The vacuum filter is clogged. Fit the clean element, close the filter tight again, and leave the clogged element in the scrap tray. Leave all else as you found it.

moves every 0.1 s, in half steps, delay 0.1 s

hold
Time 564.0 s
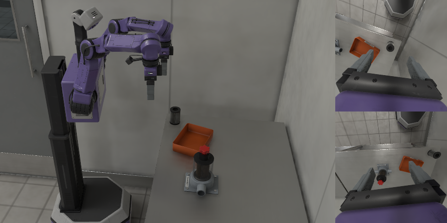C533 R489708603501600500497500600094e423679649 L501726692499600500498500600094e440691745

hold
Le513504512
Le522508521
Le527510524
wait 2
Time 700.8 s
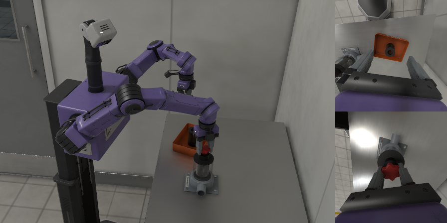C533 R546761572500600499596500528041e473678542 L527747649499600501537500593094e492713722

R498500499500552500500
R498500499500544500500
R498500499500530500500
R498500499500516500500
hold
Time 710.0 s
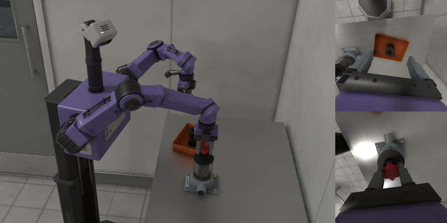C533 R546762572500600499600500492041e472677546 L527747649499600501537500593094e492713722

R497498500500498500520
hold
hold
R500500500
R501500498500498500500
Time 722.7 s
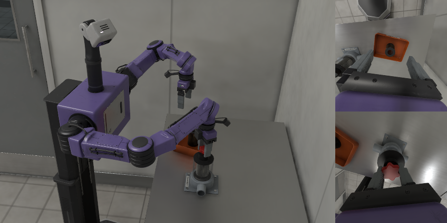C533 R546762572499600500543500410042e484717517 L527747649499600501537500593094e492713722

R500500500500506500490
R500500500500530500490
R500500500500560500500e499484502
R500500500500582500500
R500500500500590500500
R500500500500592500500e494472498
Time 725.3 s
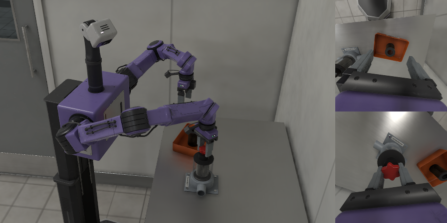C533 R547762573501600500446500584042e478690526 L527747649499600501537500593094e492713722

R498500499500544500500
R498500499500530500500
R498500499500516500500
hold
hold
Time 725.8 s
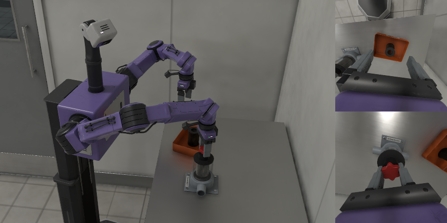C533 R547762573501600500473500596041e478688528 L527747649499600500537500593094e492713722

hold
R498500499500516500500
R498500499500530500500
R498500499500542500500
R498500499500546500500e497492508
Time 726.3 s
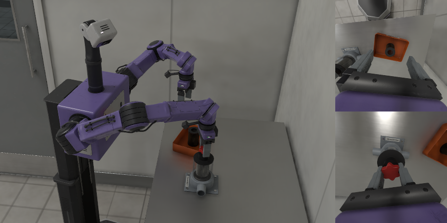C533 R547762573501600500484500599042e477687528 L527747649499600501537500593094e492713722

R498500499500548500500
R498498499500544500500
R498498499500530500500
R498498499500516500500
hold
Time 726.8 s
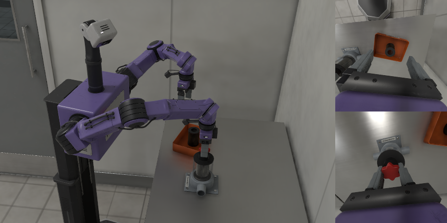C533 R547762572501600500514500599042e477685531 L527747649499600501537500593094e492713722

hold
hold
R498498499500516500500
R498498499500530500500
R498500499500542500500
R498500499500546500500
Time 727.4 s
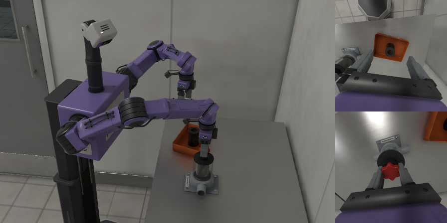C533 R547762572501600500522500598042e476685531 L527747649499600501537500593094e492713722

R497500500500546500500
R497500500500544500500e496492509
R497500500500532500500
hold
hold
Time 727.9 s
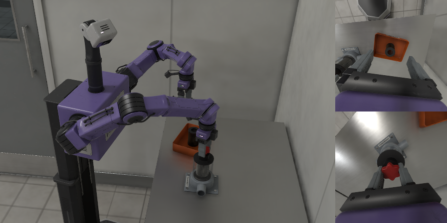C533 R547762572501600500552500586042e476683534 L527747649499600501538500593094e492713722

hold
hold
R497500500500514500500
R497500500500530500500
R497500500500542500500
R497500500500546500500
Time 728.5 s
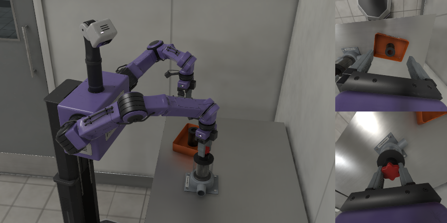C533 R547762572501600499560500580042e475682535 L527747649499600501537500593094e492713722

R497500500500548500500
R497498500500546500500
R497498500500532500500
R497498500500518500500
hold
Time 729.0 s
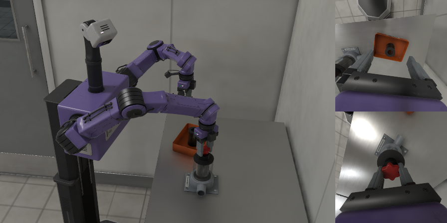C533 R547762572500600499581500558042e474680539 L527747649499600501537500593094e492713722

hold
hold
R497498500500518500500
R499500502500530500500
R499500502500530500500
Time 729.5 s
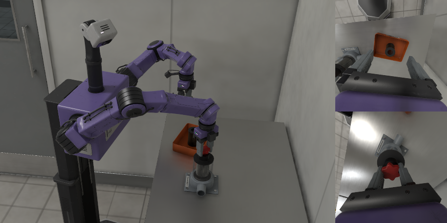C533 R547762572500600499584500555042e474680539 L527747649499600501537500593094e492713722

Re500500500
hold
hold
hold
R499500502500520500500
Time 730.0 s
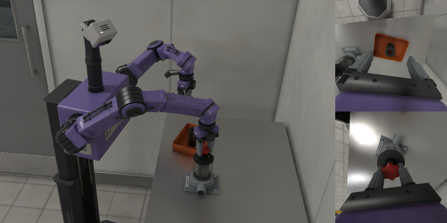C533 R547762572500600499589500545042e474680540 L527747649499600501538500593094e492713722

R499498502500534500500
R499498502500532500500
hold
hold
R499498502500508500500
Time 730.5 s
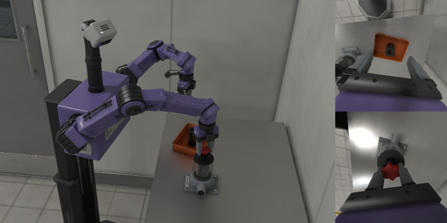C533 R547762572500600499594500534042e474679541 L527747649499600501537500593094e492713722

hold
R500498500500510500500
R500500500500520500500
R500500500500530500500
R500500500500530500500
hold
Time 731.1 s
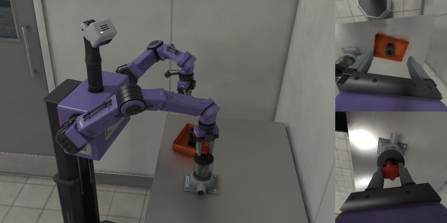C533 R546762572500600499596500527042e474679542 L527747649499600501537500593094e492713722

hold
hold
R500500500500504500523
R500500500500500500500
hold
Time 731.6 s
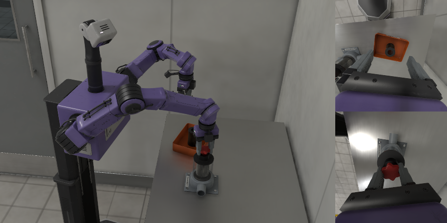C533 R547762572500600499598500521053e473679543 L527747649499600501537500593094e492713722

hold
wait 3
R500492500500500500503
R498484499500500500511
R498472499
R498460499500500500522
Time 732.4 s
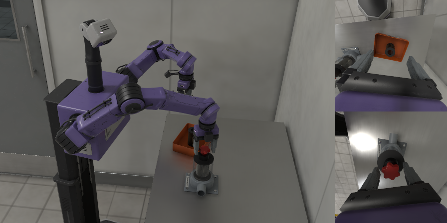C533 R546761572500600499598500522065e473678543 L527747649499600501537500593094e492713722

R498448499
R498440496500498500528
R493440483500496500500e481482482
R488442469500494500500
R481452447500492500500
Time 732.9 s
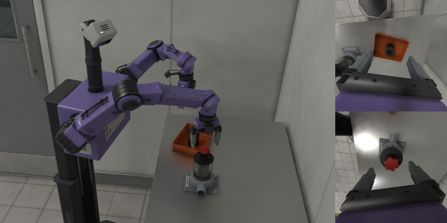C533 R546751571500600499597500522093e470675542 L527747649499600500538500593094e492713722

R475460433502490501500
R468464421502488501500
R467466415500486500500
R465468411499486502500e457480437
R465472408499486502500
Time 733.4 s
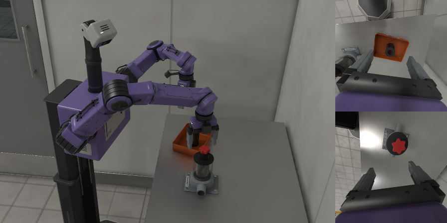C533 R541741557501600500595499530093e462669532 L527747649499600500537500593094e492713722

R465472408499486502500
R465470408500486500500
R467466412500486500500
R469468413499486502500e458498445
R472470423499486502500
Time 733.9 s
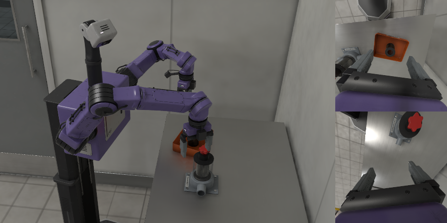C533 R533735538501600500592499540093e452666519 L527747649499600500537500593094e492713722

R475476433499488502500
R482482450
R486488465500496500500
hold
R496496492500498500500
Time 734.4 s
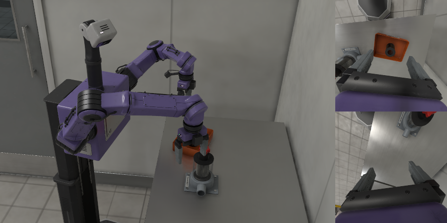C533 R528730524501600500588500547093e445666511 L527747649499600501537500593094e492713722

hold
R500500500
hold
hold
hold
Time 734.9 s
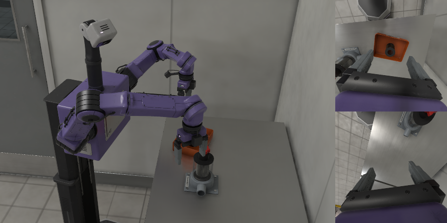C533 R528730523501600500588500548093e445666510 L527747649499600501537500593094e492713722

hold
hold
hold
hold
hold
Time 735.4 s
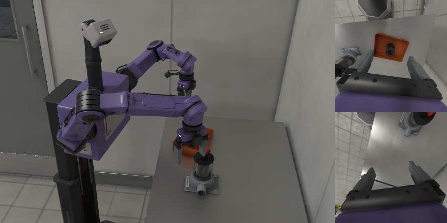C533 R528730523501600500588500548093e445666510 L527747649499600501537500593094e492713722

done
